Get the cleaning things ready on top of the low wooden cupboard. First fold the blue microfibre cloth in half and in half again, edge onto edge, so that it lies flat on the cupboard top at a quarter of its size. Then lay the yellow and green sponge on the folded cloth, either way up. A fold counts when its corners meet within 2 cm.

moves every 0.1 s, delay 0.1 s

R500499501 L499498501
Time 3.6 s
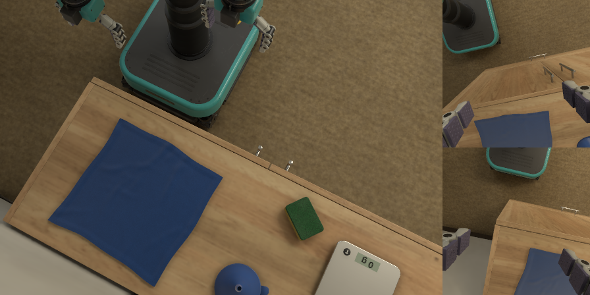C574 R426746388500600500589500455116e423634480 L506729377501600500589499455116e500628476

R500501497500496500500 L498503494500504500500
R501506491500490500492 L496511482500510500492
R502510483500485500500 L495519470500517500500
R503514478500481500483 L494524462500521500483
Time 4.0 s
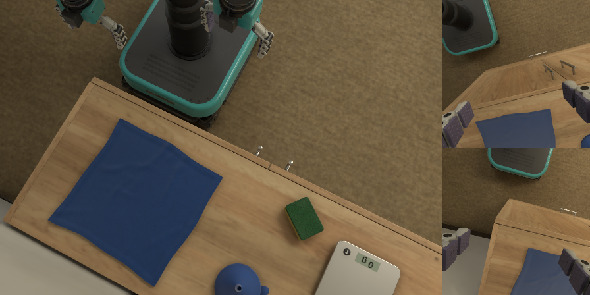C574 R426748387500600500592500461116e423634478 L506731374501600500586499449116e501628473

R504515477500479500500 L493526460500523500500
R504515478500478500481 L493525461500524500489
R503514480499477500500 L493524463499525500500
R503514480499477500486 L494524464499525500486
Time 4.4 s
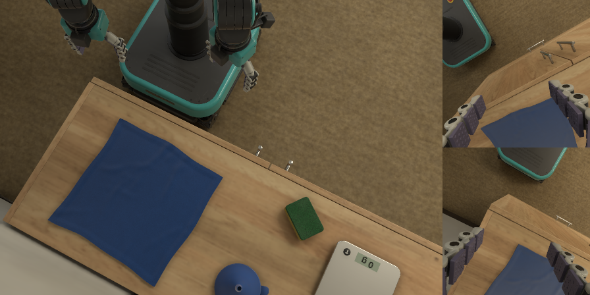C574 R428753378500600501599500484087e423638469 L503741360501600501569500428088e501629455

R503514480499477500500 L494524464499524500500
R503514481500478500485 L494524465499524500485
R503514482500478500500 L494523467499524500500
R502514483500478499487 L494523469500524500487
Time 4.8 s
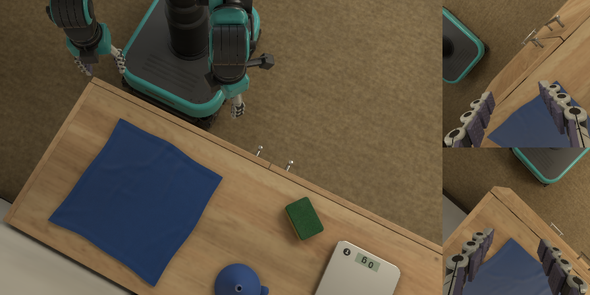C574 R429758371500600500599500511062e424643462 L501750347501600500546500411063e501634439

R502514484499478499500 L494522471500524500500
R502514484499478500490 L495521472500524500490
R502514485499477500500 L495521474499524501500
R502513486500477500494 L496520475499524501494
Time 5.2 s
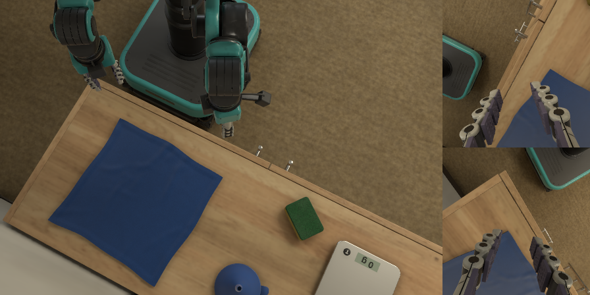C574 R429763366500600500594500533043e424647455 L500757338501600501522500403043e500640426

R502513487500477500500 L496520477499525500500
R502513488500478500500 L496519478499525500500
R502513489500478500500 L496519479500524500500
R502513490499478500500 L496518480500524500500
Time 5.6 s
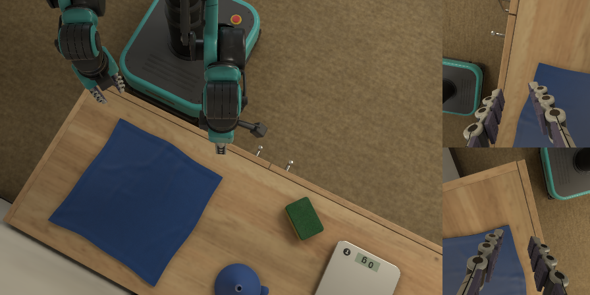C574 R430769360500600500580500560036e425652450 L498765328500600500490500401037e500646417

R501513491499477500500 L496518482500524500500
R501513491499477500500 L496517484499524500500
R501513492500478500500 L497516486499524500500
R501512493500478500500 L497516487499524500500
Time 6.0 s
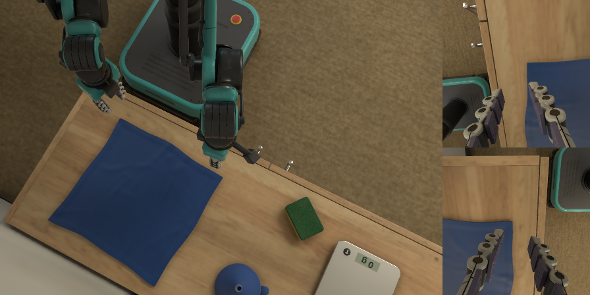C574 R431773357500600500564500577036e425656446 L497771322500600500466501406037e499652409

R501512494500478500500 L498516488500525500500
R501512495500477500500 L498515489500525500500
R500512495500477500500 L498514491500524500500
R500512496500478500500 L498514492499524500500
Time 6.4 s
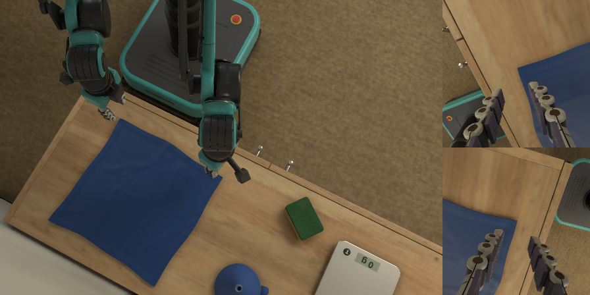C574 R431779354500600500538500592037e426660442 L496778317500600500437501422037e499657404

R500512497499478500500 L498513494499524500500
R500512498499478500500 L498513495499524501500
R500512499500477500500 L499512497500524500500
R500511500500478500500 L499512499500524500500
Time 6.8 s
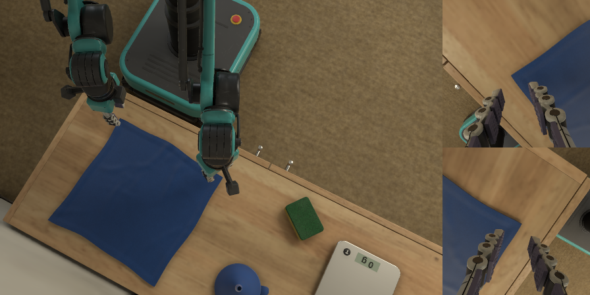C574 R431783353500600500516500599037e426664439 L496783315500600500420500440037e499662400

R500508500500482499500 L500509500500520500500
R500504501
L500500501
hold
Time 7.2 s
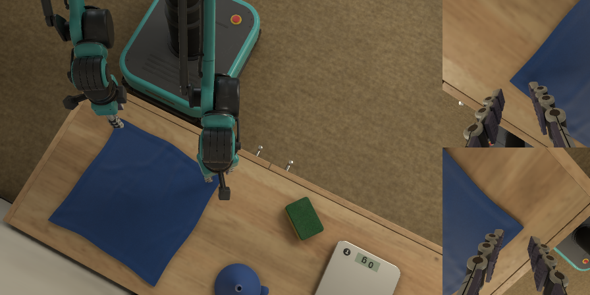C574 R432787352501600500494500600037e426666438 L496787314500600500408500461037e499664398

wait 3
R499497502 L499497502
L499496502
hold
L499497502
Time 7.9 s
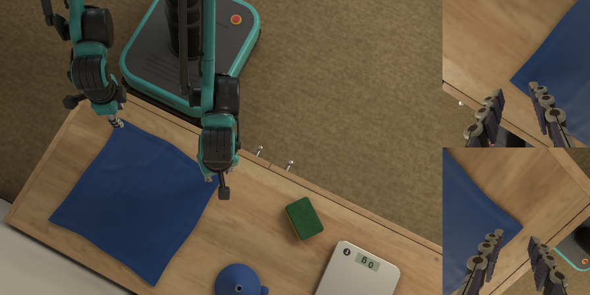C574 R432786352501600500494500600037e426666438 L496786314500600500408500461037e499664398

hold
hold
R499501501 L504501505
R499503501 L507504509
R498505501 L510505511
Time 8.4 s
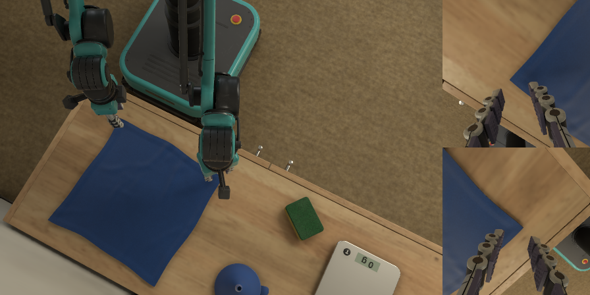C574 R431787352501600500494500600037e426666438 L496787315500600500408500461037e499664399

R498504501 L509504510
L506502507
R499500501
hold
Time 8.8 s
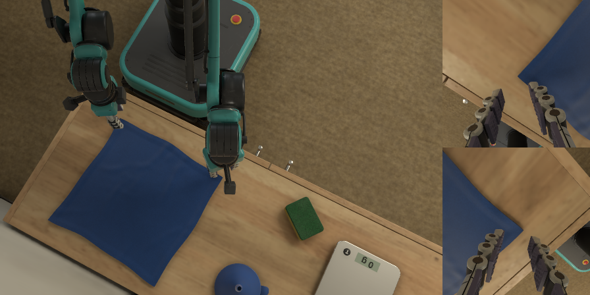C574 R431788352501600500494500600037e426667437 L499788318500600500408500461037e500663399

hold
hold
R500507501 L497507498
R500517501 L495515495
R500523500 L494522494
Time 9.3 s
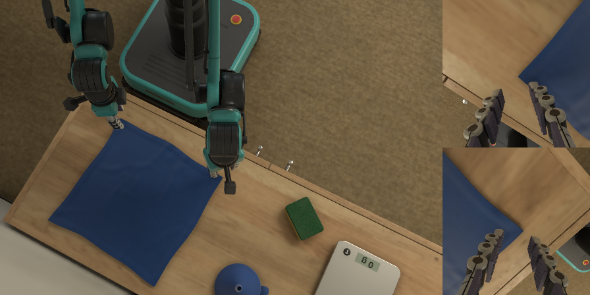C574 R431790352501600500494500600037e426667437 L499790318500600500408500461037e500664399

R500523500 L496522496
R500518501 L498518499
R500512502 L499513501
R500506501 L499507501
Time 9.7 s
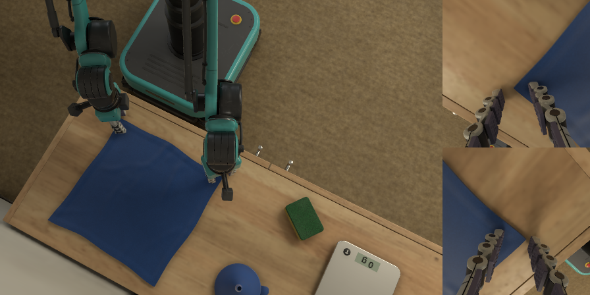C574 R431798352501600500494500600037e426673433 L498798316500600500408500461037e500670395

R500504499500500500491 L498503501500501500491
R500504497 L496503500
R500503496501500500483 L495503499501500499482
R500503496 L495503499501500499500
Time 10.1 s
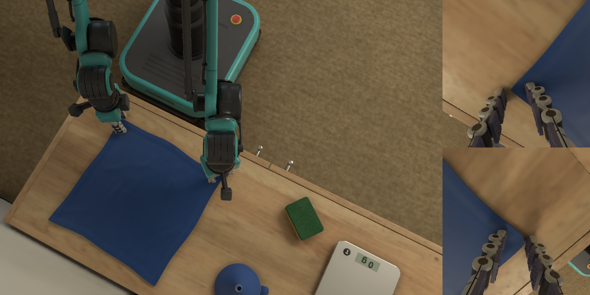C574 R431798351501600499494501600025e426674433 L497798316499600499408499462023e499671394

R500503496501500500490 L496503498500500499490
R500504495 L495503498
R500504495501500500494 L495503498500500499494
R500504495501500500495 L495503498500500499495
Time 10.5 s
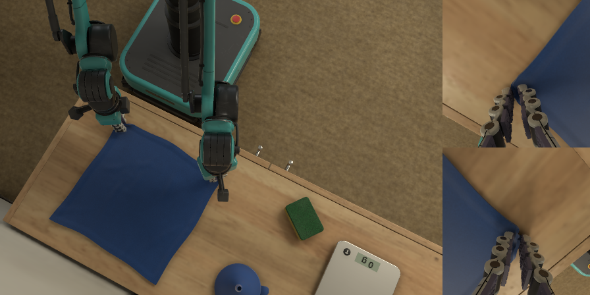C574 R431798350501600499494501600010e426675432 L495798315499600500408499462010e498672394

hold
hold
hold
R499503499500500500490
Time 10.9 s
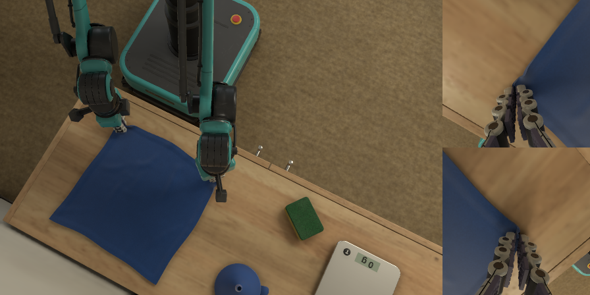C574 R431798349500600500494500600005e426676432 L494798315500600500408500462003e498672393

hold
hold
R498492498499502500500 L497491499499497500500
R497480496497505501500 L496480497497494501500
R495467492494511501500 L493467492495488502500
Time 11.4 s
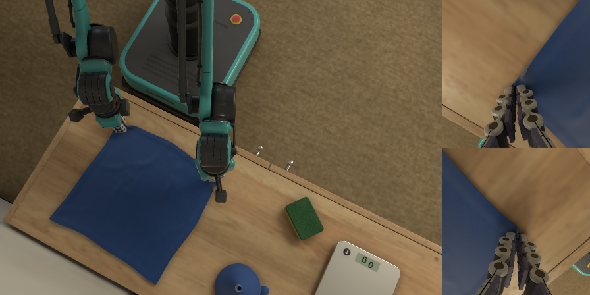C574 R431798349501600500494500600004e426676432 L494798315500600500408500462003e498672393

R492458489491517500500 L490458488492484503500
R488456483490520499500 L485456482490480503500
R483460476489521499500 L480459474490479504500
R479465468489522499500 L475464465490479504500
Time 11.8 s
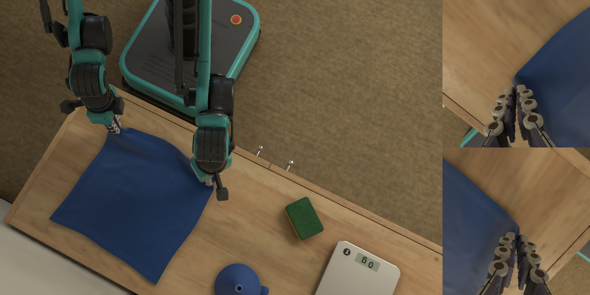C574 R429786344499600492511508599004e425668436 L491787310498600492416494447003e497664399

R476469463488522498500 L473468459490479505500
R474474460488521497500 L471473456490479506500
R472478458488521497500 L469478453490479507500
R471485456488521496500 L467485450490479508500
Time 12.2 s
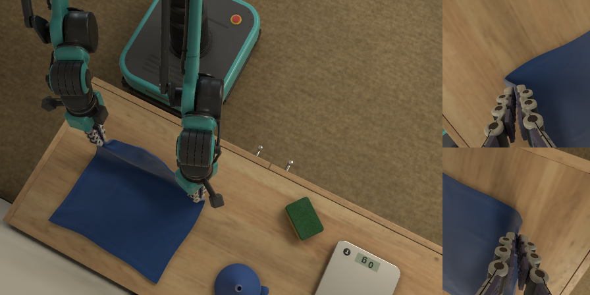C574 R422776332498598480535519592004e422665438 L482776297496598481432483429003e494662400

R470492454488521495500 L466492448490479508500
R470499454488521495500 L466499448490479509500
R470505456487521494500 L467505450490479509500
R472512459487520494500 L469512453489479510500
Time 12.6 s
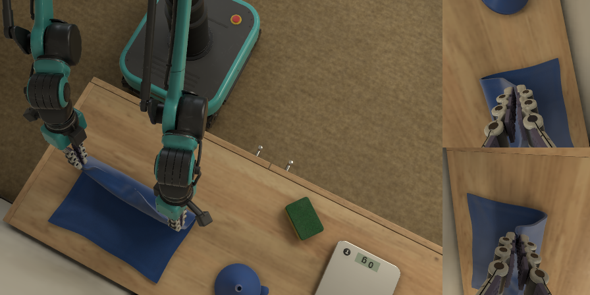C574 R412773317497595469557528577004e418671434 L471773280493595469453470417002e490670395

R473518462487520493500 L471518456490480511500
R476524466487520492500 L475524461490480511500
R479530471487520492500 L479529466490481512500
R483535478488519491500 L483534473490481512500
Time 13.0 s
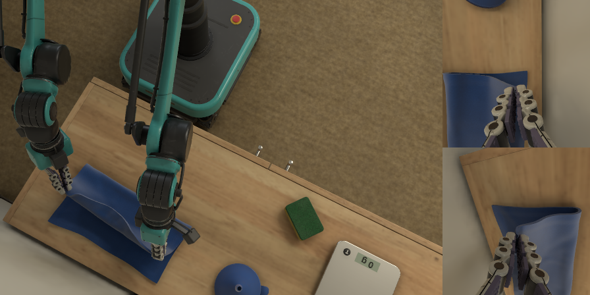C574 R404777304495591458573532560004e414682429 L462777266491591459475458413002e486684389

R487537484488518491500 L487537480491482513500
R491534490490515492500 L492535487493485511500
R494528495492511494500 L496529494495489508500
R497518499 L498518498497494505500
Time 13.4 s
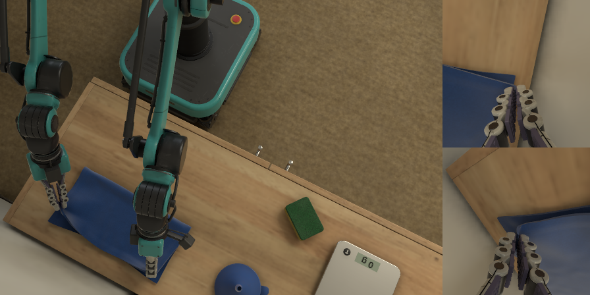C574 R398789296494585447588530538004e412693425 L456789256489585448501448415002e483696385

hold
hold
hold
hold
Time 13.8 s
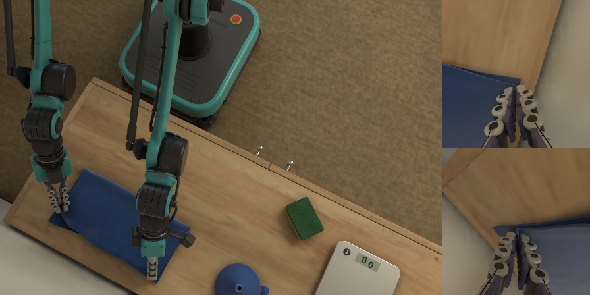C574 R397795295493582443591528530004e412696425 L456795255488582444510445417002e483700385

R500498501500501500522 L500498501499500500524
R500497501 L500497501
R500495501 L500495502
R500493502 L500492502
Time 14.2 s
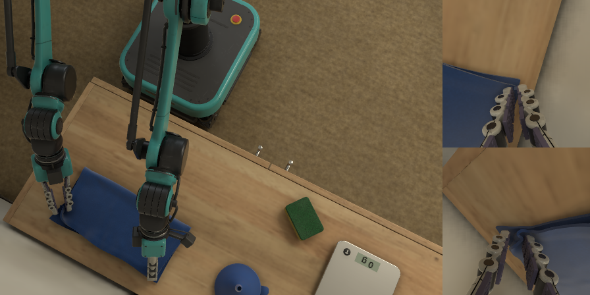C574 R397795295493582443591528529020e412696425 L456796255488582444510445417006e483700385

R500487504501501499500 L501486503502498501500
R501480506502503497500 L503480504503496502500
R502476510505507494500 L507476507506491505500
R504476513508512491500 L510477510509487508500
